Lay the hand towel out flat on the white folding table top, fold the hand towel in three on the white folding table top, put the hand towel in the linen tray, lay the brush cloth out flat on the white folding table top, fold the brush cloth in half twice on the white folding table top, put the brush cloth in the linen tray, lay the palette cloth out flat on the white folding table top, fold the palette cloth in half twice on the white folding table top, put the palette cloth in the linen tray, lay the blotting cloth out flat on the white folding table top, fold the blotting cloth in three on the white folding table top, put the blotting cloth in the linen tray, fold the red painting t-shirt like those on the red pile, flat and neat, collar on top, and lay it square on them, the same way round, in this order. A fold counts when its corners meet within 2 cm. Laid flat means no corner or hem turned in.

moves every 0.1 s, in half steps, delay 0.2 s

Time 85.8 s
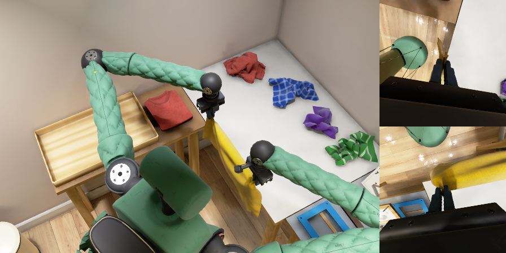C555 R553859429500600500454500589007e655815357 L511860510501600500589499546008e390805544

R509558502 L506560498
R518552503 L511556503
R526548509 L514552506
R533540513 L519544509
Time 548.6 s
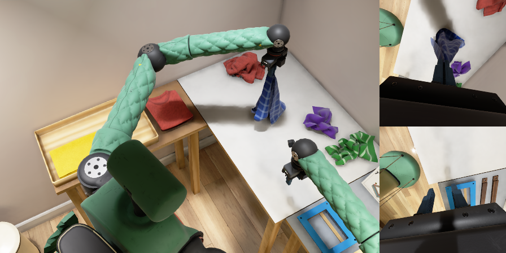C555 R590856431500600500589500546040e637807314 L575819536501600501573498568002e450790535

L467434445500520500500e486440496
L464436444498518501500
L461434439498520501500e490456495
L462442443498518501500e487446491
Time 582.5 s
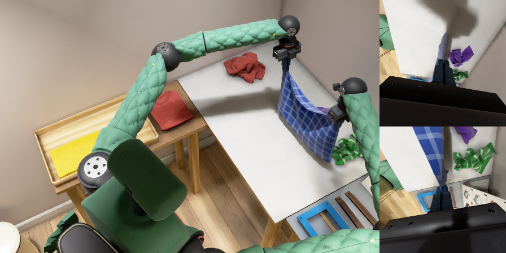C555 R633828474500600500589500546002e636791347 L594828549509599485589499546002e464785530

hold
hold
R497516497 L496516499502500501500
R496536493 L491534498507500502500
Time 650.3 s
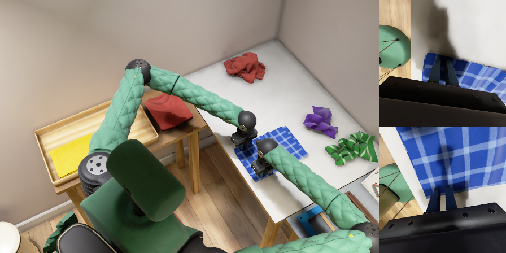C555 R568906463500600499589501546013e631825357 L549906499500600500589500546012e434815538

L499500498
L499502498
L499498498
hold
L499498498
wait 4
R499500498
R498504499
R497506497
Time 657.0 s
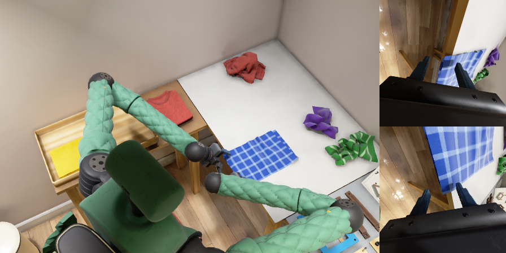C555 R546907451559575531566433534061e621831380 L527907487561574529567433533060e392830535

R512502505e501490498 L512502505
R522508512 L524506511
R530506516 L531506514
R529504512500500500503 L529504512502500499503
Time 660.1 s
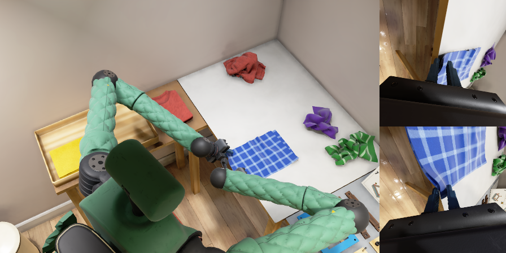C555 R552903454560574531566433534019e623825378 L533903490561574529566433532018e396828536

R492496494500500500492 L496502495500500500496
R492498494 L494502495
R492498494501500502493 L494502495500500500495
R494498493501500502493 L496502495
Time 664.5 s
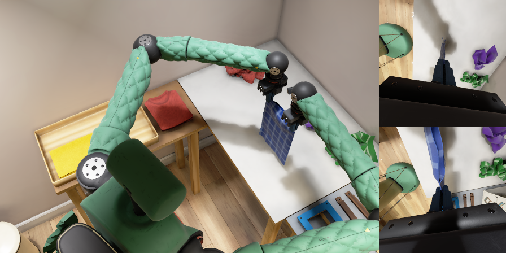C555 R591832474500600500589500546004e634789355 L572832511501600500589499546003e447779535

L496498501
hold
hold
hold
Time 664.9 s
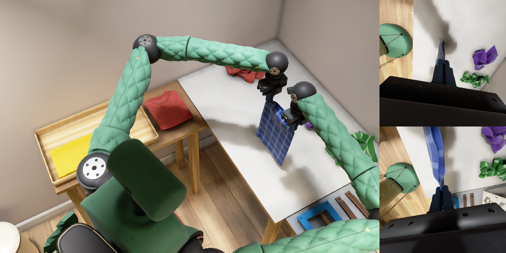C555 R591832474500600500589500546004e634789356 L572832511501600500589499546003e447779535

hold
hold
hold
hold
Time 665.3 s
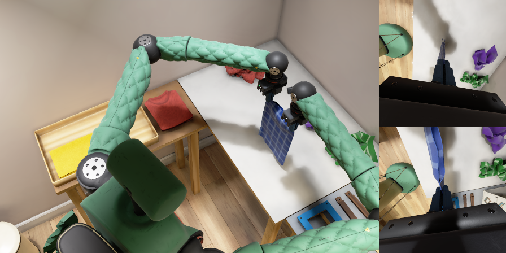C555 R591832474500600500589500546004e634789356 L572832511501600500589499546003e447779535

hold
hold
hold
hold
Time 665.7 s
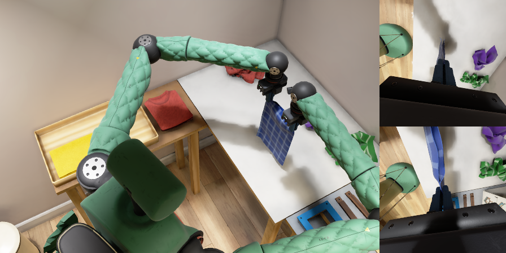C555 R591832474500600500589500546004e634789356 L572832511501600500589499546003e447779535

hold
hold
hold
hold
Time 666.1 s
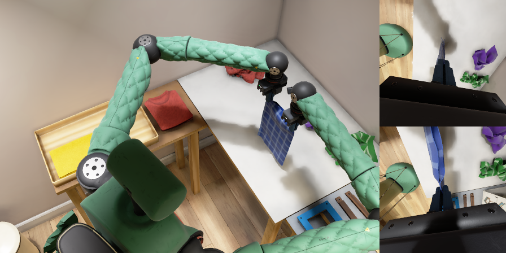C555 R591832474500600500589500546004e634789356 L572832511501600500589499546003e447779535

hold
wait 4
R507510502 L505510503
R511524503 L510524505
R504532499 L502532499
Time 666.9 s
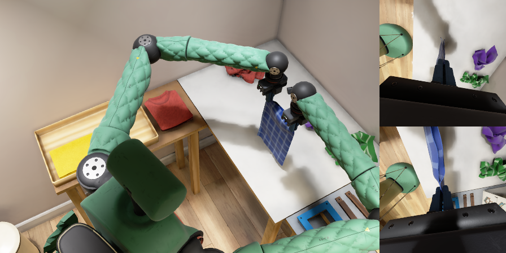C555 R591832474500600500589500546004e634789356 L572832511501600500589499546003e447779535

R487528491 L489530491
R472526483 L472528483
R463524480e499516504 L461524480
R458522479 L458520479
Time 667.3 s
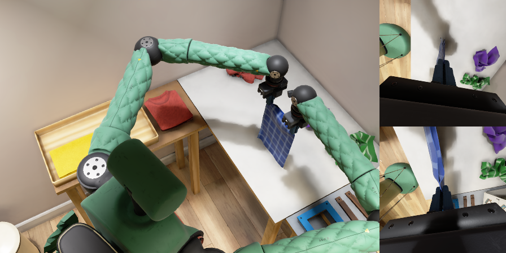C555 R592839474500600500589500546004e634792355 L573838511501600500589499546003e447782535

R456520480 L458524477
R459522481 L462526478
R461526482 L465528479
R463530482 L463528480
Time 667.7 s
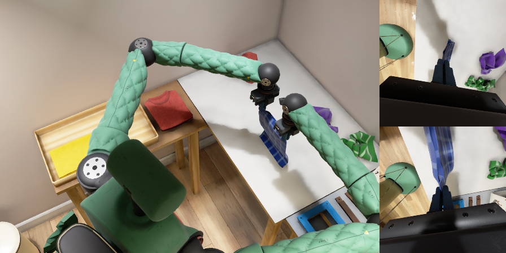C555 R584844470500600500589500546004e634795354 L564844507501600501589499546003e441785537

R463532480 L461530480
R465530479e498518507 L463530480
R466530479 L463530482
R467530481 L468530483
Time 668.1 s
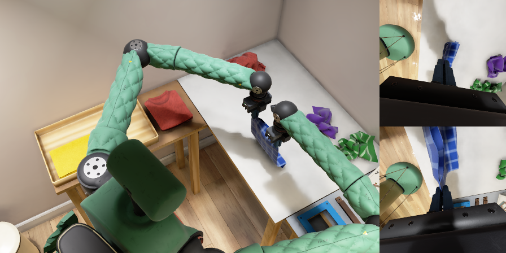C555 R576851466500600500589500546004e634798354 L557850503501600500589499546003e435788538

R465534481 L468532483e488516502
R466536483e497526509 L468534483
R468536483 L470534482e490522501
R470530482e495518510 L470532482
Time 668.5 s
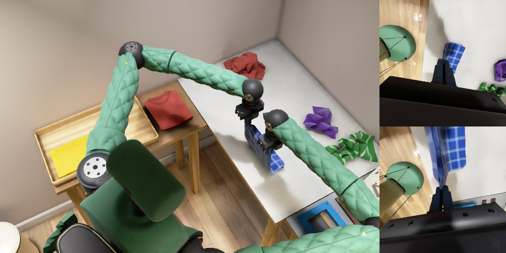C555 R569858463500600500589500546004e634802354 L550858500501600500589499546003e430791539

R466542479e498518507 L467542481e488534502
R468530483 L470528482
R468536483 L468536483
R480518489 L483516491
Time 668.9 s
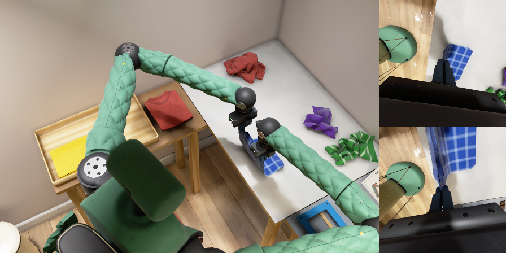C555 R563866459500600500589500546004e634805355 L544865497501600500589499546003e426794540

hold
L499498496
hold
hold
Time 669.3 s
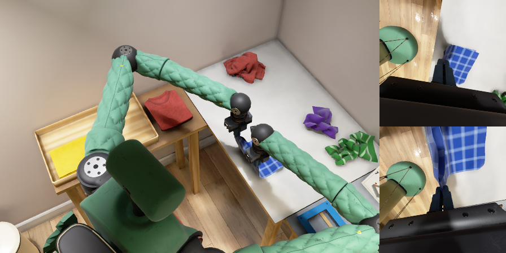C555 R558871457500600500589500546004e633807356 L540870494501600500589499546003e423797540

hold
L499496498
R501496496
hold
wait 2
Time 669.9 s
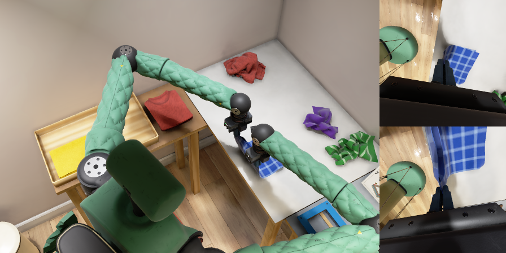C555 R559871457500600500589500546004e634807356 L539870494501600500589499546003e423797540

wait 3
R507472504 L509472502
R517446507 L516446506
R521432506 L518432505
R516436504 L515438502
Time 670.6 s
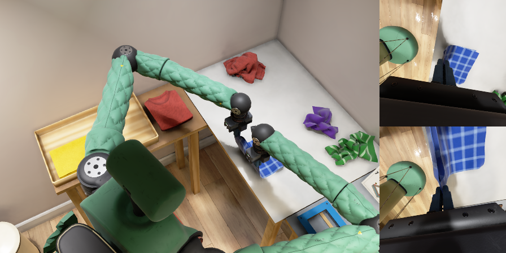C555 R559869457500600500589500546004e634807356 L540869495501600500589499546003e423797540

R513434502 L513434502
R511434503 L509432503e516472497
R504436501 L505434503
R499436498 L500434500
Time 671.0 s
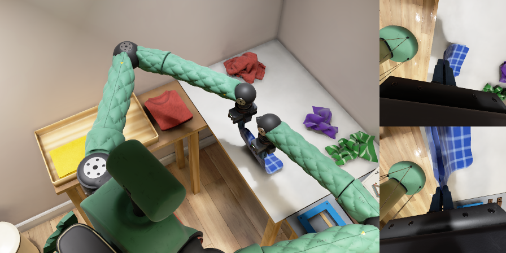C555 R563855459500600500589500546004e634800355 L544855496501600500589499546003e425791540

R493436496 L494436495
R486436494 L487436491
R480438489 L479438487e495474497
R478442490 L477442486
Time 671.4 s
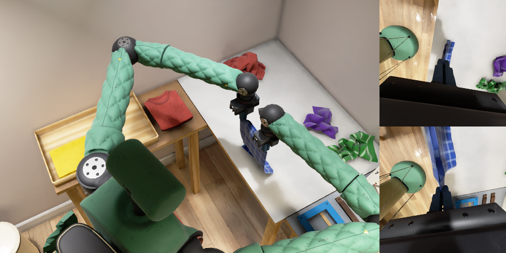C555 R564842459500600500589500546004e634794355 L544842496501600500589499546003e425784539

R485464492 L484462490
R493486496
hold
hold
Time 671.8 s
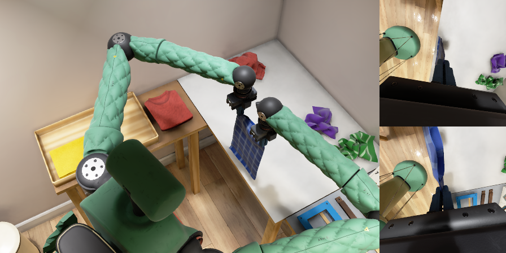C555 R560832457500600500589500546004e634788356 L540831494501600500589499546003e422779539

hold
hold
L496494495
R498496494
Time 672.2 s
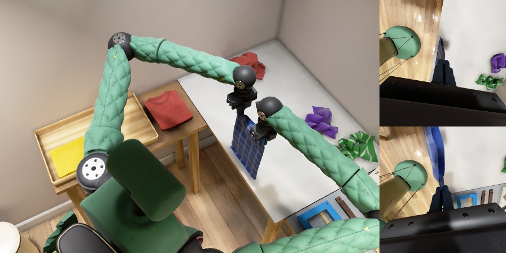C555 R560832458500600500589500546004e634789356 L541831495501600500589499546003e422779539

hold
L499498498
hold
R498498499
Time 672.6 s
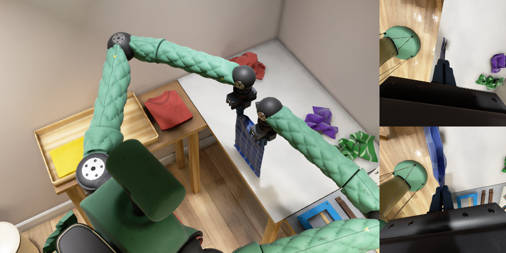C555 R560832457500600500589500546004e634788356 L540831494501600500589499546003e422779539

hold
hold
hold
hold
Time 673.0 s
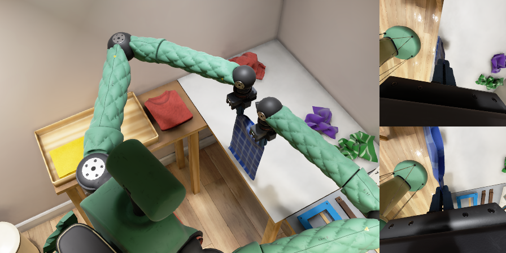C555 R560832457500600500589500546004e634788356 L540831494501600500589499546003e422779539

hold
hold
hold
hold
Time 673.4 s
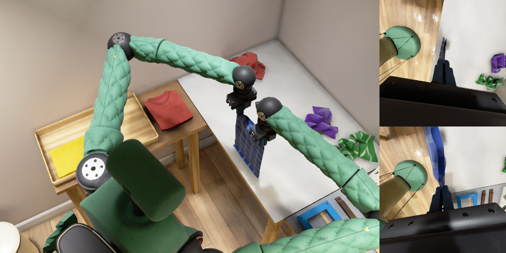C555 R560832457500600500589500546004e634788356 L540831494501600500589499546003e422779539

hold
hold
hold
hold
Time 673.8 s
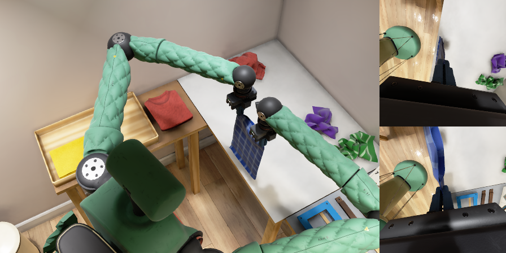C555 R560832457500600500589500546004e634788356 L540831494501600500589499546003e422779539

hold
hold
hold
hold
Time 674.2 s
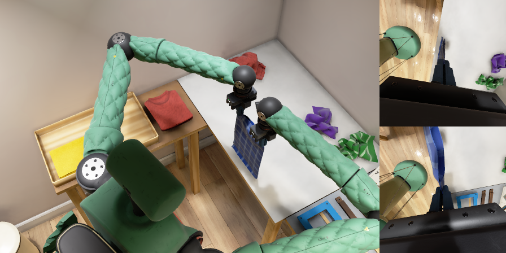C555 R560832457500600500589500546004e634788356 L540831494501600500589499546003e422779539

hold
R502514499 L502516499
R507530502 L507532504
R517536507e500520500 L517536507
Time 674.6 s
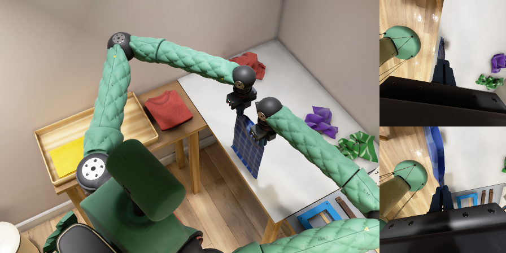C555 R560832457500600500589500546004e634788356 L540831494501600500589499546003e422779539

R526532511 L524530511e529518500
R533526513e501522498 L529526514
R536518514 L534518515
R536524516 L536526514
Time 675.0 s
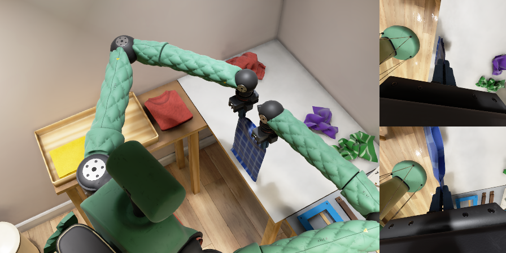C555 R563839459500600500589500546004e634791355 L544839496500600500589500546003e425783539

R539518520 L539518518
R539524518500500500500 L537522518e541512496
R536526514 L534524517
R531528514 L532526515
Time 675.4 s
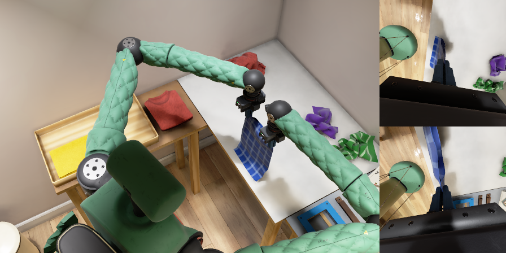C555 R571844463500600500589500546004e634795354 L552844500500600500589500546003e431785539

R531532514 L531530514
R529532514 L530530516
R527530515 L530530516
R527532513 L529532514
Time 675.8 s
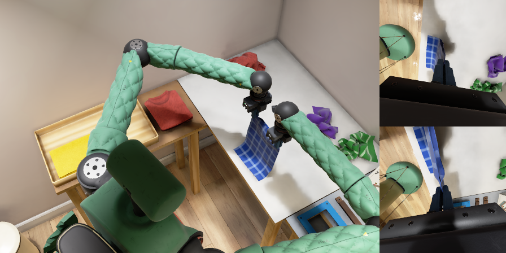C555 R579851467499600500589501546004e635798353 L559850504500600500589500546003e437788538

R529532512 L529536512
R529534512e497518509 L527536515
R529534514 L527532515
R527532515 L527530515
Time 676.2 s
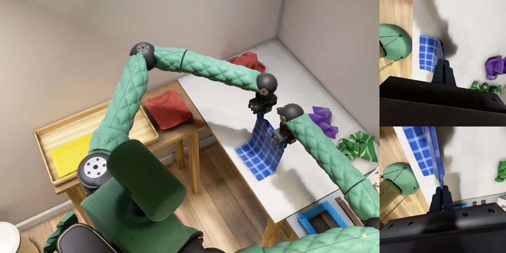C555 R585858470499600500589501546004e635802353 L566858507500600500589500546003e443792537

R527534513 L527534513
R527532515 L529534512
R525530513 L527532513
R512518507 L517518507
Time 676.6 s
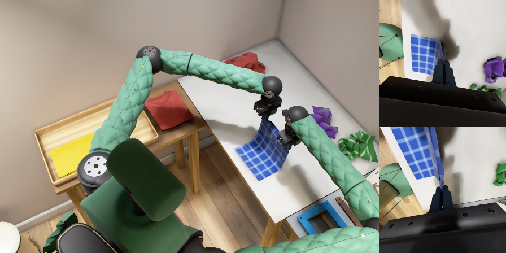C555 R592866473499600500589501546004e634805354 L572865511500600500589500546003e448795536

R502504501 L504504501
hold
hold
hold
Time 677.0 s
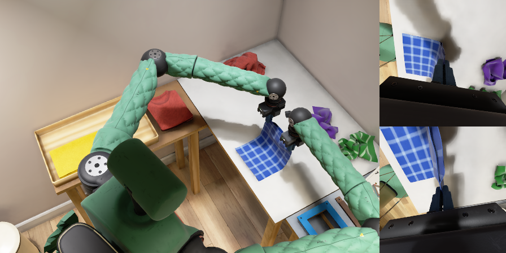C555 R595871475499600500589501546004e634808354 L576870513500600500589499546003e452798535

hold
R499498502 L501498502
R499498502 L499498502
hold
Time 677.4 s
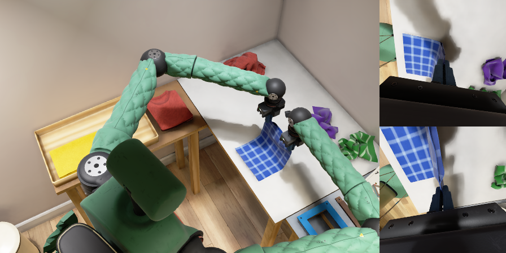C555 R595871475500600500589500546004e634807354 L576870512501600500589499546003e452798535

hold
hold
hold
hold
R489506497501500498500 L490506495501500498500
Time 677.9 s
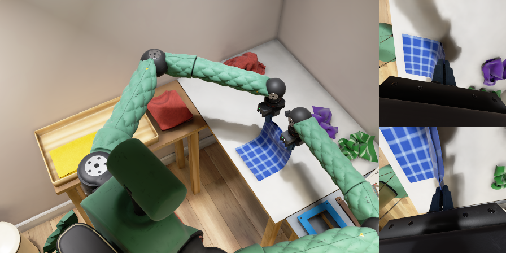C555 R595871475500600500589500546004e634808355 L576870513501600500589499546003e452798535

R479514492504500493500 L482516489505500494500
R474516489507500488500 L473518485507500488500
R473512487509500483500 L470514484509500483500
R471510486511500480500 L468510485511500480500
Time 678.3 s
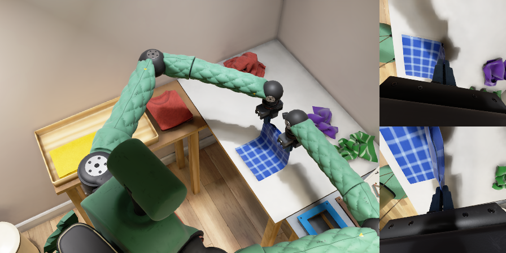C555 R593873474503600502589496546004e634808355 L574873512504600503589496546003e450799536

R470508484511500480500 L472510483510500478500
R470510484511500480500 L473510485509500481500
R473512485509500481500 L473512485509500481500
R473516485507500483500 L475514485507500483500
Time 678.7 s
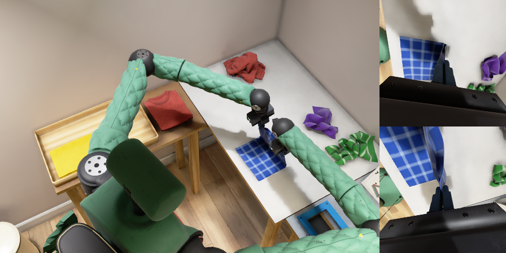C555 R587876471517598509587480545004e634809354 L568876508518598510587479545003e439801538

R475520487508500485500 L473518487508500485500
R477520486508500485500 L475520487508500485500
R477522486508500485500e494512516 L475522487508500485500
R477522486506500486500 L475522487508500485500
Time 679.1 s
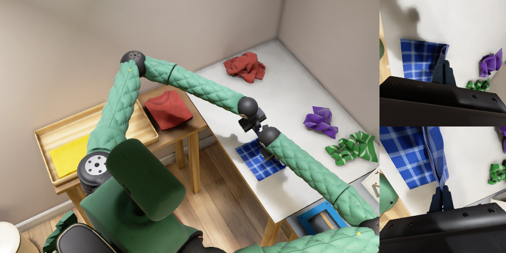C555 R582880469529594515584467543004e633810355 L562879506530594516583466544003e430804539

R477522486506500486500 L475522487508500485500
R475524487508500485500 L476524484508500485500
R477524486509500487500 L477526486508500485500e479526498
R479524487507500488500 L478526488507500488500
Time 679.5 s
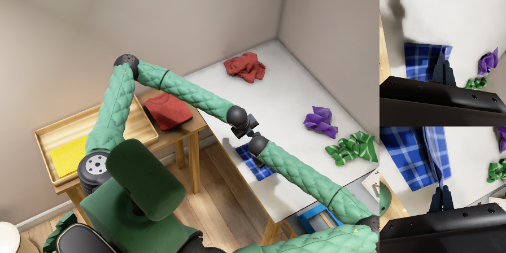C555 R577885466539590520580456541004e633812358 L557885503540589521579455542003e423809540

R481526487506500486500 L479526487507500488500
R479526487506500486500 L479526487506500486500
R478526490509500487500 L481528487508500485500
R480528489509500487500e488520522 L482526489508500485500
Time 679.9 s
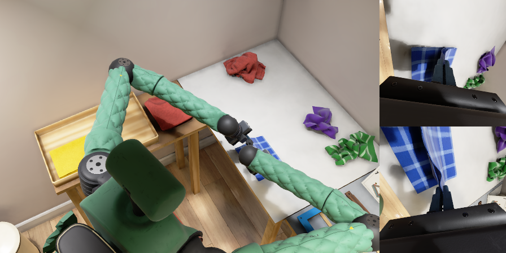C555 R573891464548584524575446539004e631817361 L553891501548584525574446539003e416814539

R484526490507500488500 L483528491509500487500
R484528490507500488500 L483528491507500488500
R484528490507500488500 L486526488507500488500
R492516494 L491514492
